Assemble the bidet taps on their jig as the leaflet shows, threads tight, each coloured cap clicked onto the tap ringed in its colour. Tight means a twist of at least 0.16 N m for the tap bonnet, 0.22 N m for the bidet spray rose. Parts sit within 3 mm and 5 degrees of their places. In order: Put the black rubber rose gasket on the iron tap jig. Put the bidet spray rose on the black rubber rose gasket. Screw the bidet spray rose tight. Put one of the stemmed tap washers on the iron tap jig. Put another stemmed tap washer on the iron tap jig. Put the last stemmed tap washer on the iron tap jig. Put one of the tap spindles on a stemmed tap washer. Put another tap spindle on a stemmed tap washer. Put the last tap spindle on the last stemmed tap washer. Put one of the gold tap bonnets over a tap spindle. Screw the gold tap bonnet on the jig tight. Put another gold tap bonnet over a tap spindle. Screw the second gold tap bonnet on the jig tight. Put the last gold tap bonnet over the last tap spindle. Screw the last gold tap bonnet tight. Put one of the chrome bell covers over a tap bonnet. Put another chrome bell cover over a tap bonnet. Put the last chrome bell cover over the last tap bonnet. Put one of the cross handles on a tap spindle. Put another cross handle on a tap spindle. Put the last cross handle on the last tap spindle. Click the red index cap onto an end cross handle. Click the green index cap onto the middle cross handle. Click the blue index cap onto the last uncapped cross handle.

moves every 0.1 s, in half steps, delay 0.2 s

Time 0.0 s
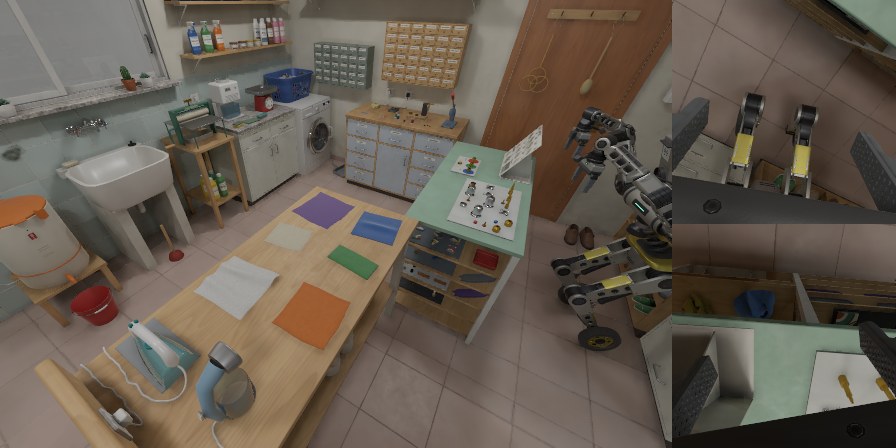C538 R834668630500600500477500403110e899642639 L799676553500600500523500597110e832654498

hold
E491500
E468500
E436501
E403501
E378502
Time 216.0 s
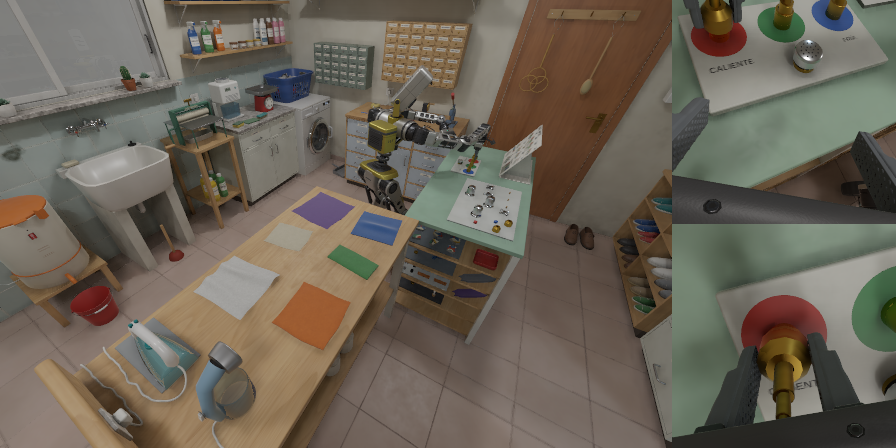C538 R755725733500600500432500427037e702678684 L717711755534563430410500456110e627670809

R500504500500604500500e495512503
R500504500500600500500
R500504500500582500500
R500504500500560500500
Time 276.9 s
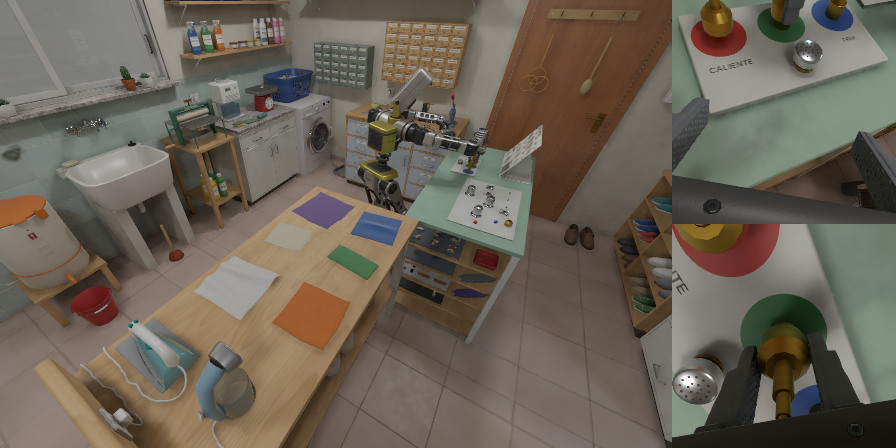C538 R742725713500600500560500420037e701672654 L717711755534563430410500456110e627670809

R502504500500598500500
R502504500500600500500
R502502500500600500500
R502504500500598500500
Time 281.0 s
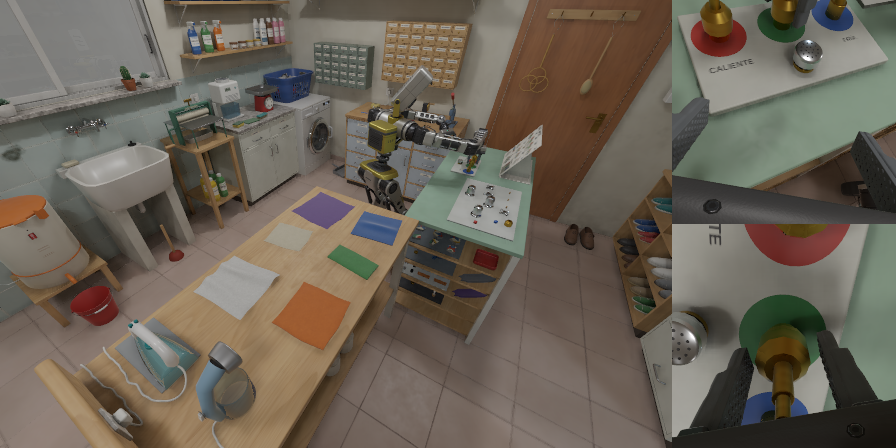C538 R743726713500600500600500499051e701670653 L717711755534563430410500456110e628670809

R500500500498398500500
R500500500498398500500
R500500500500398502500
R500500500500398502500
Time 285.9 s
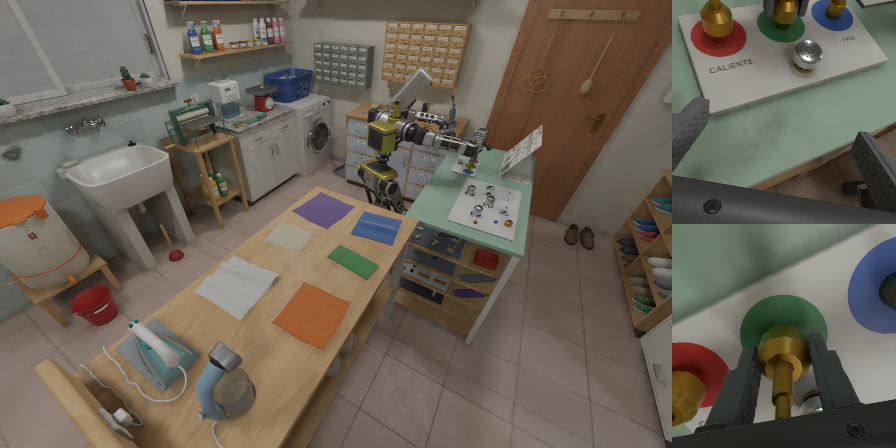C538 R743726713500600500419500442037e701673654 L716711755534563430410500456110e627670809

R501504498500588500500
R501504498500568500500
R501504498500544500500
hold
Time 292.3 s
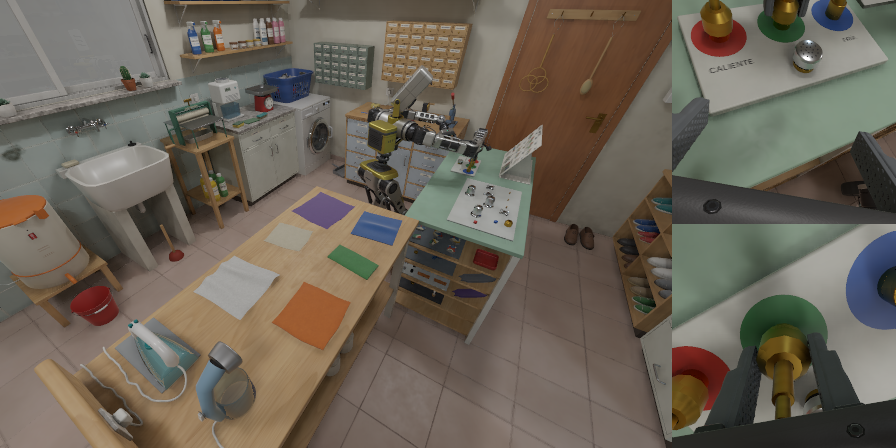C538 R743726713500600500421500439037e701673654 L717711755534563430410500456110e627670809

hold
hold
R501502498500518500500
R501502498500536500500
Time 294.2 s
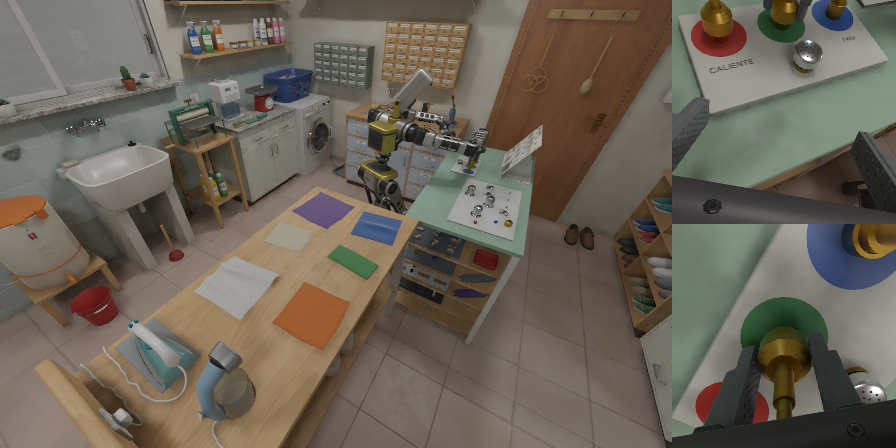C538 R743726713500600500403500474038e701672654 L717711755534563430410500456110e627670809

hold
hold
R500502500500502500517
hold
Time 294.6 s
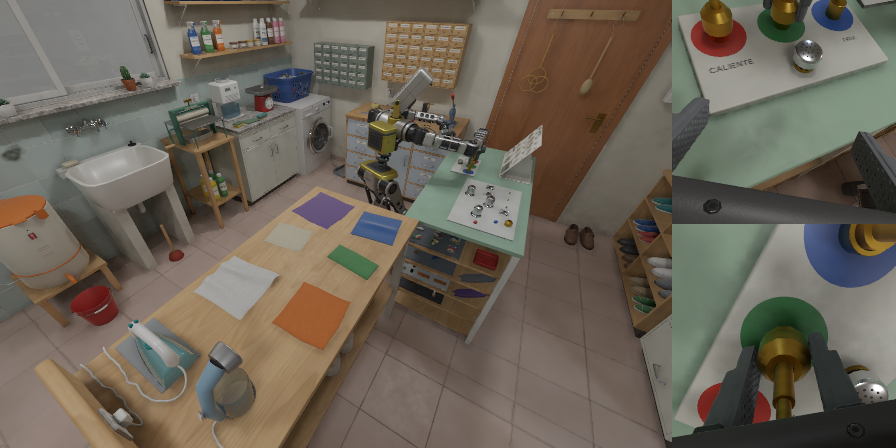C538 R743726713500600500403500476038e701672654 L717711755534563430410500456110e627670809

hold
hold
hold
hold
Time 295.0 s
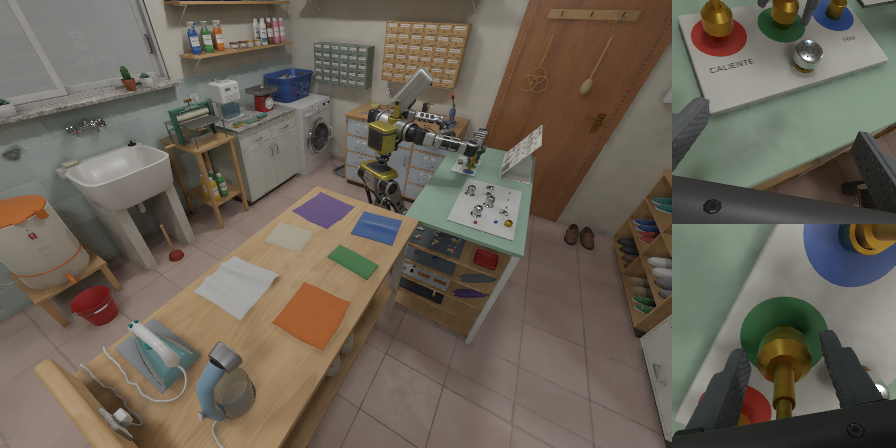C538 R743726713500600500403500477055e701672654 L717711755534563430410500456110e627670809

R500488500
R500472502
R500452502
R499438502
R500422498
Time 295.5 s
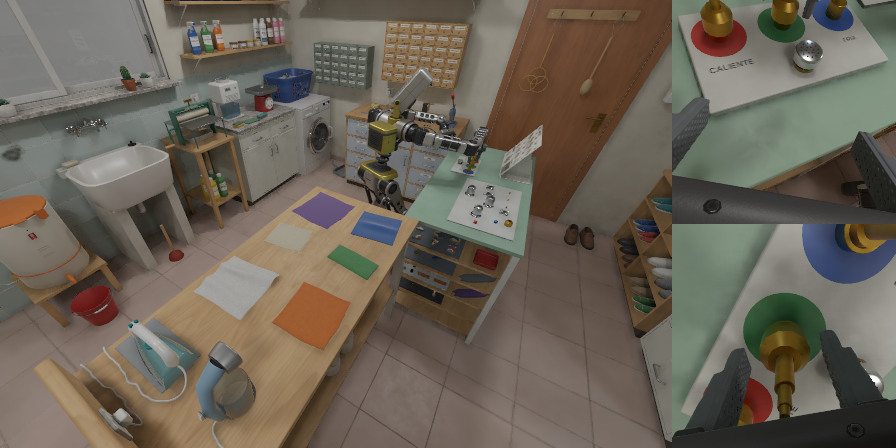C538 R743721713500600500403500477055e702670654 L717711755534563430410500456110e627670809

R499416488
R498436457498496499500
R495460429496490499504
R495478413494488500500
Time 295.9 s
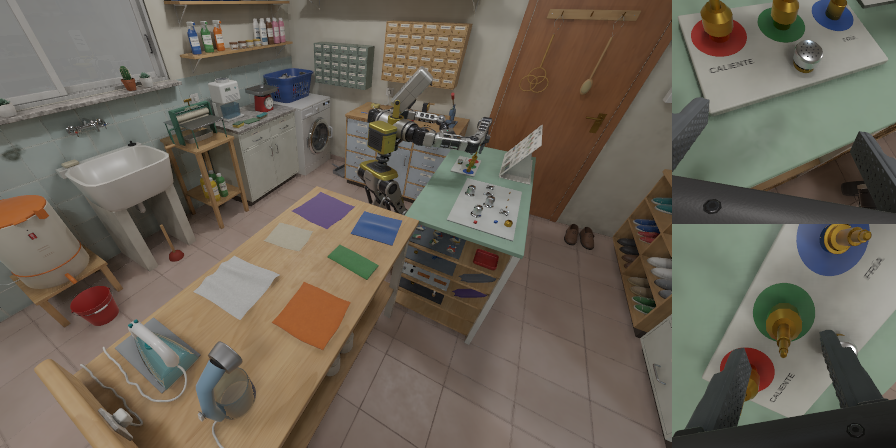C538 R742705711500600500403500476055e702666654 L717711755534563430410500456110e627670809

R498488408494488500500
R499492405495486497497
R497492404495486497500
R495492404494488500500
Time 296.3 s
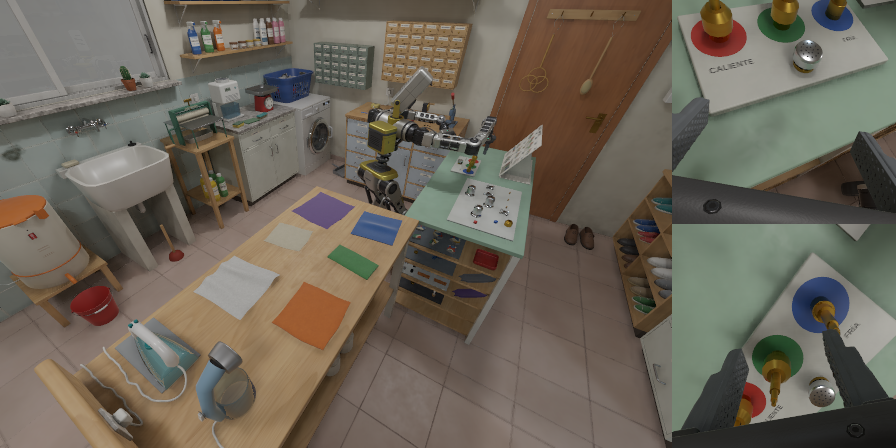C538 R742701692502600496405500468059e697664642 L717711755534563430410500456110e627670809

R496492408494488500500
R496496408494488500500
R494500409495490497500
R492504409495492497505
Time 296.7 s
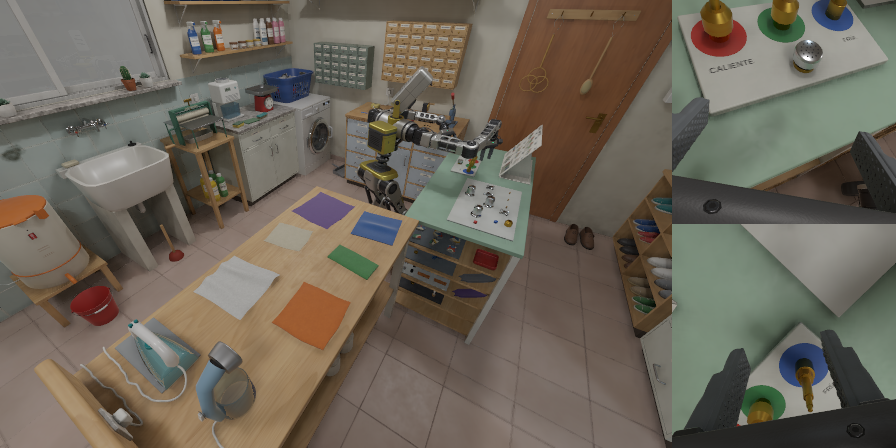C538 R741699671504600492409500458056e689663628 L717711755534563430410500456110e627670809

R491506407493496498500
R491510407493498496497
R491512407493496496500
R491510407493496498500
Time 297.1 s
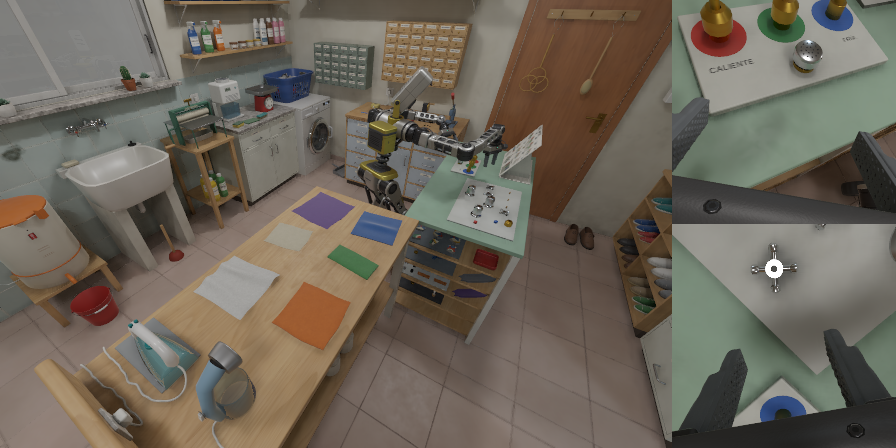C538 R739701648507599488411501454059e676662616 L717711755534563430410500456110e627670809

R493508405493496498500
R493510405493498496500
R493510405493498496500
R491510407493496496500
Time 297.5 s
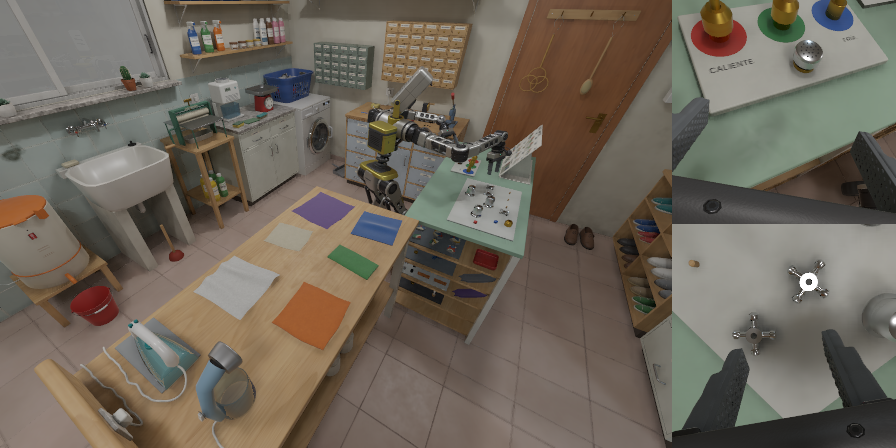C538 R737703627510598483413500451058e666660609 L717711755534563430410500456110e627670809

R489512408495496495504e460500481
R489510406495496495500
R491510405493498496500
R491510405493498496500
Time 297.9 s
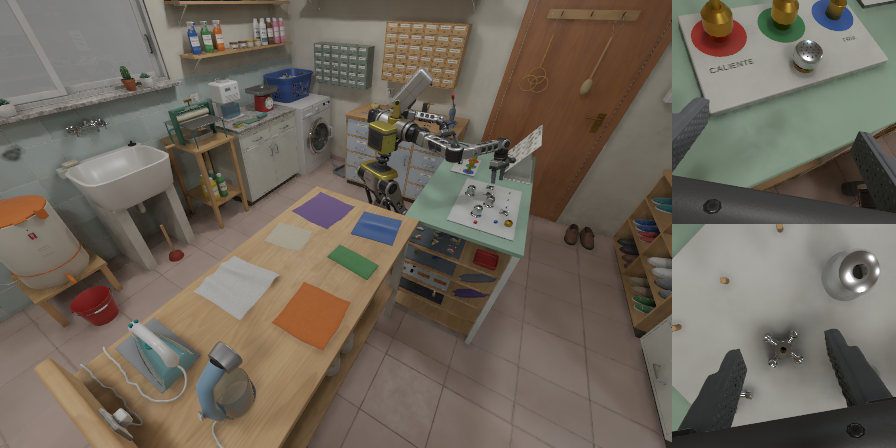C538 R735705609513597480414501449062e659659606 L717711755534563430410500456110e627670809

R491510407493496496500
R492510409493496496500
R492510409493496496503e486504495
R492510409493498498500e491508498
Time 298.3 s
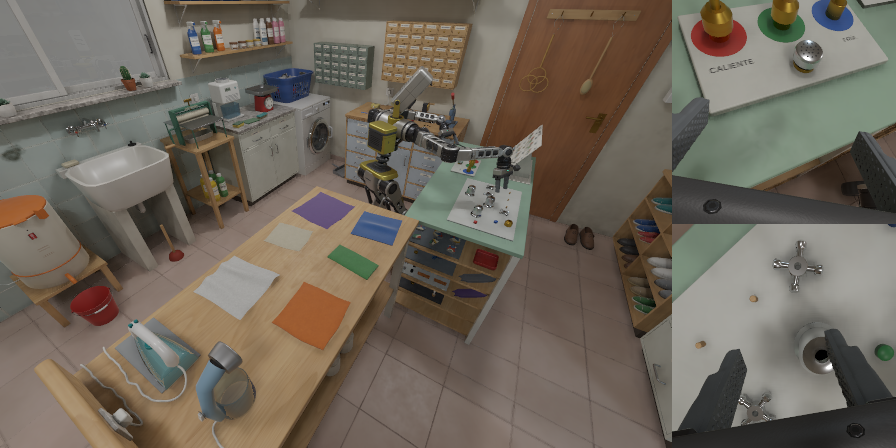C538 R733707589517595475416501446062e652658603 L717711755534563430410500456110e627670809

R491510407493498496495
R491510407493496496500
R491510407493496496500
R494512409495496495500
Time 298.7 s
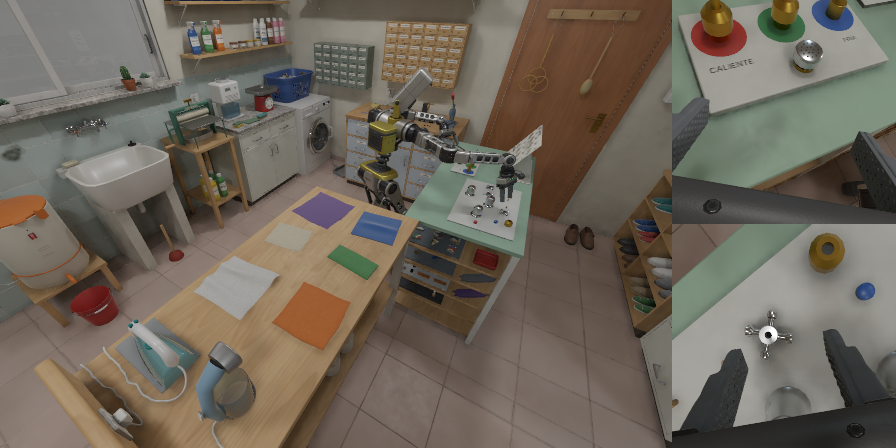C538 R731710566520593470417500444060e650659603 L717711755534563430410500456110e627670809

R496514410495496495500
R500528432495498497500
R502542460
R506540482498500499500
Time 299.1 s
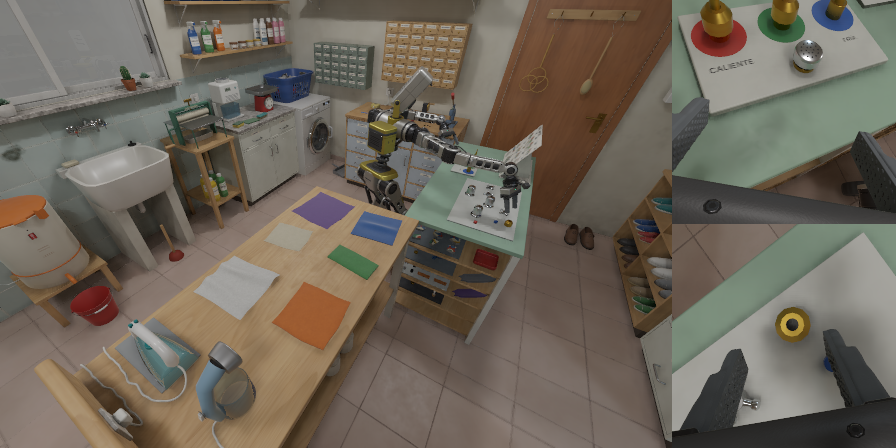C538 R729714547523592468419500442060e656661604 L717711755534563430410500456110e627670809

R504528493
R502512500
hold
hold
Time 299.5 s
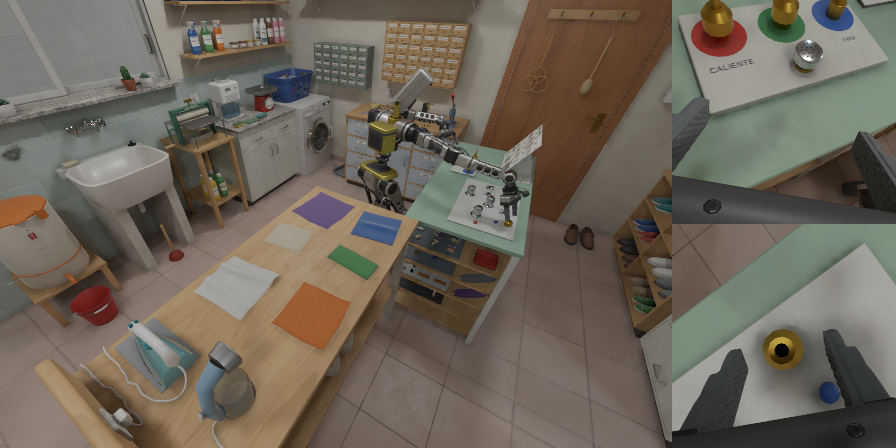C538 R730720545524591467419500442060e659663606 L717711755534563430410500456110e627670809

hold
R500512500500500500503
R502526500500500500495
R506536500500500500495
R506540500500500500495
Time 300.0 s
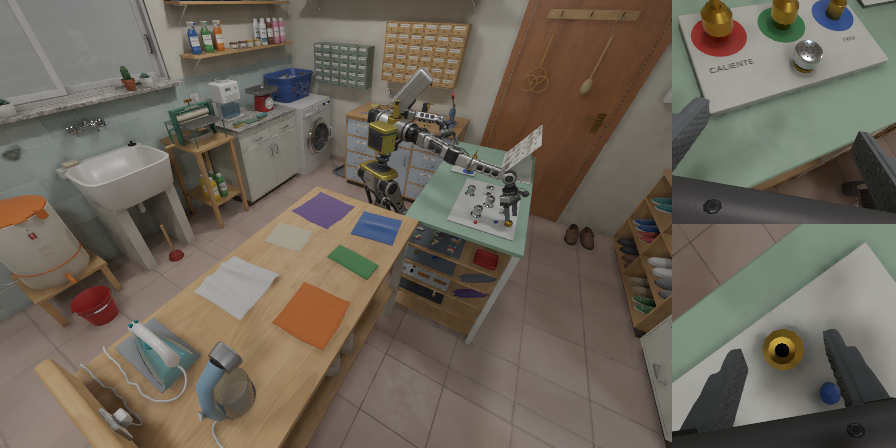C538 R730721545524591467419500442063e659663606 L717711755534563430410500456110e627670809

R504534501500500500495
R500524500500500500495
R500512500
hold
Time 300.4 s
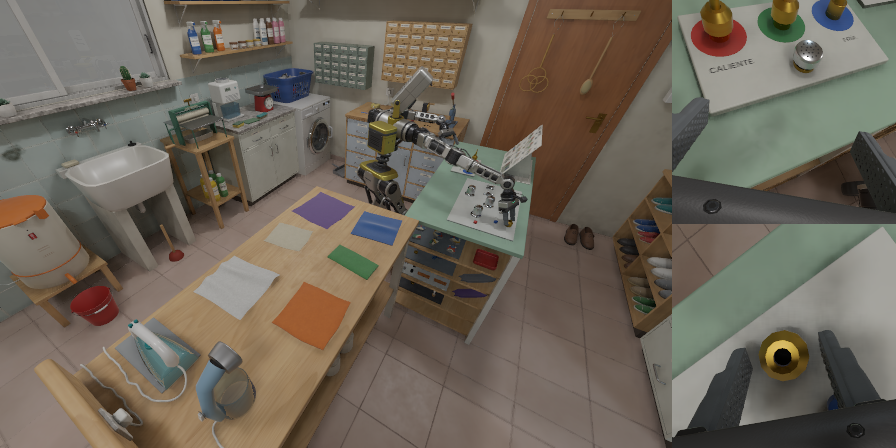C538 R731730545524591466419500442051e663665607 L717711755534563430410500456110e627670809

hold
R500500500500500500495
hold
R500500500500500500495
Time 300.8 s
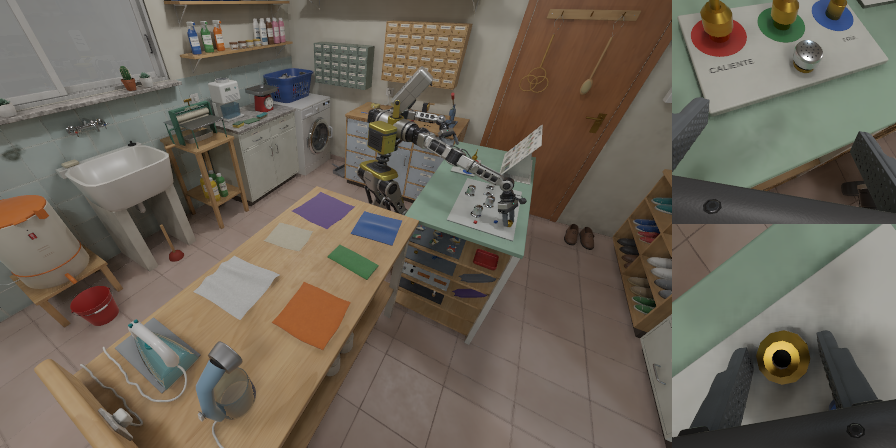C538 R731731545524591467419500442046e663665607 L717711755534563430410500456110e627670809

hold
R500500500500500500495
hold
R500500500500500500495
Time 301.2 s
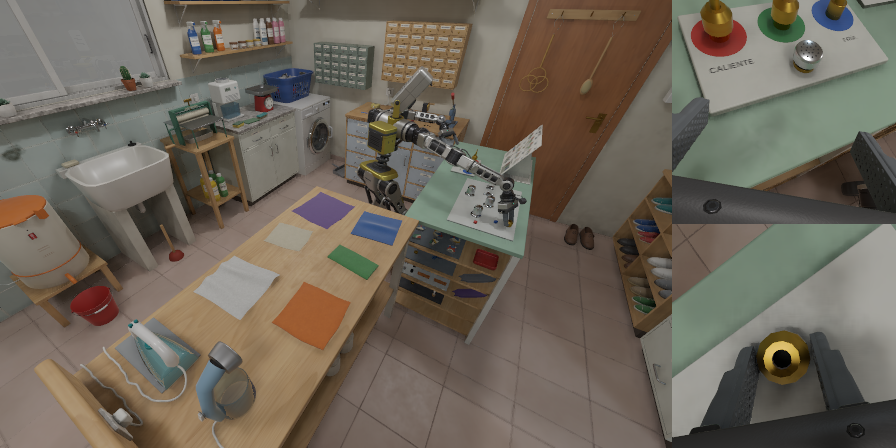C538 R731731545524591466419500442037e663665607 L717711755534563430410500456110e627670809

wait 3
R499488502
R499474502
R498454500
R496438501e482492494
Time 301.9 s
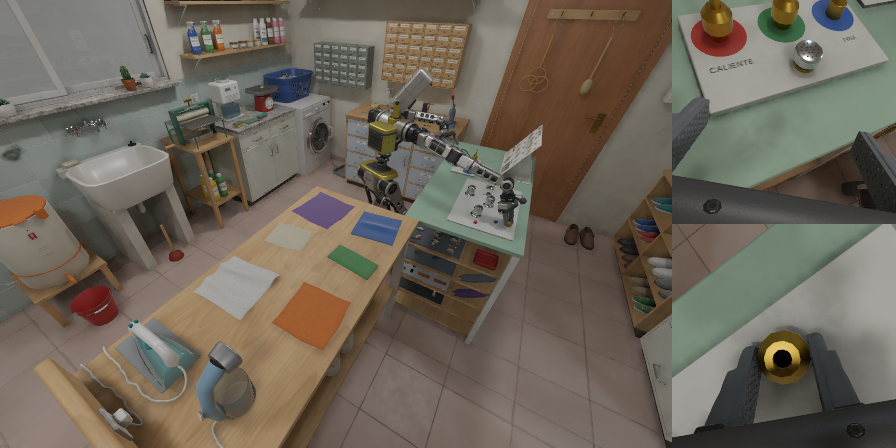C538 R731729545524591467419500442037e662664607 L717711755534563430410500456110e627670809

R495422503
R499414513
R499428539500496500500
R499450564500494500500
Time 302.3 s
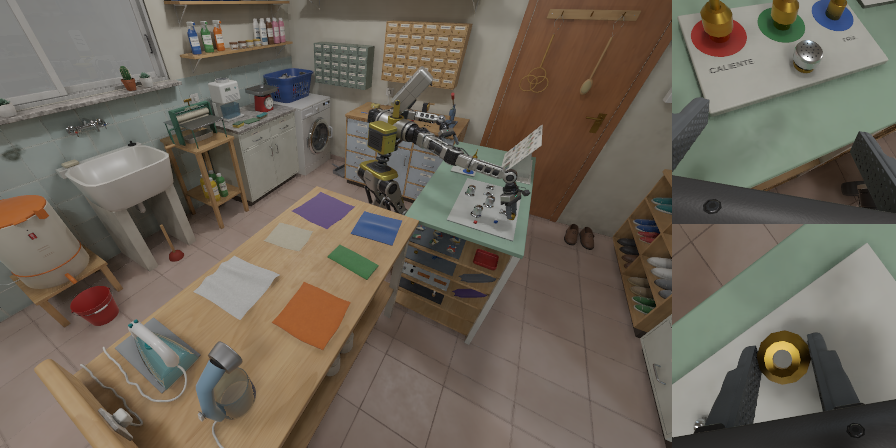C538 R730717545524591467419500442037e658662605 L717711755534563430410500456110e627670809

R499474581500494500500e453494485
R500490591500492500500
R501498595502492500500
R498498593502492501500
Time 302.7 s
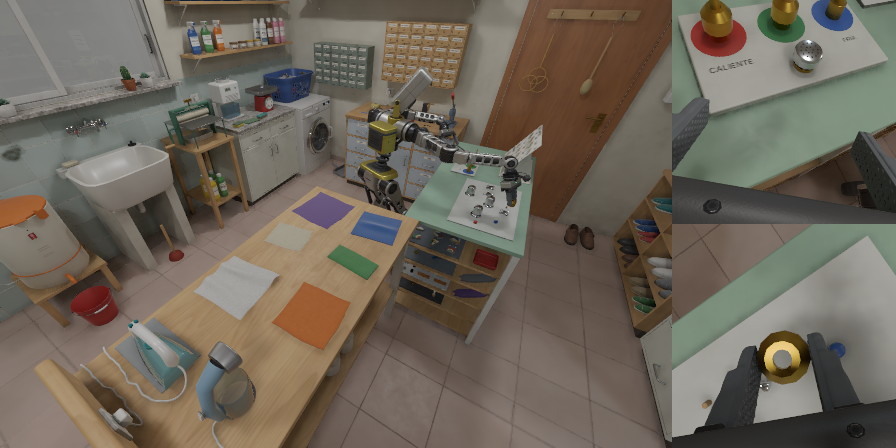C538 R730704560526591467421500439037e647658602 L717711755534563430410500456110e628669809

R502496592502492501500
R502500592502492501500
R503500594502490500500e500502500
R501498597500490500500e504504501
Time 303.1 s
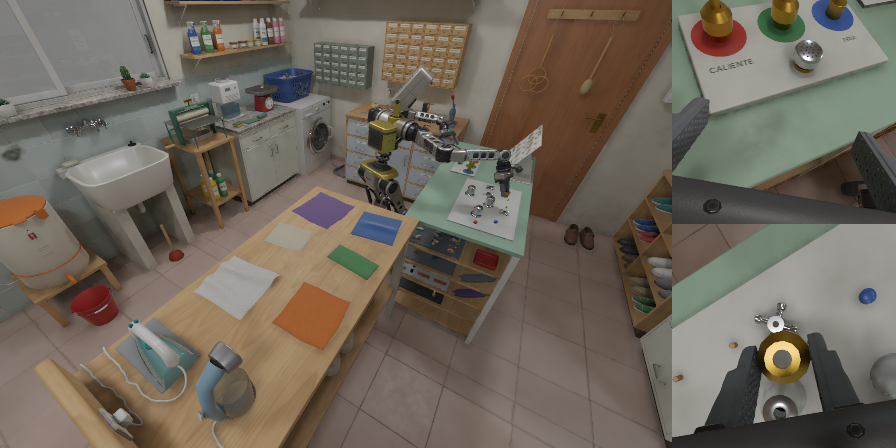C538 R730704580527591469425500434037e643657601 L717711755534563430410500456110e628670809

R501498597500492502500
R501496595502492501500
R500498593502492500500
R500496593500492500500
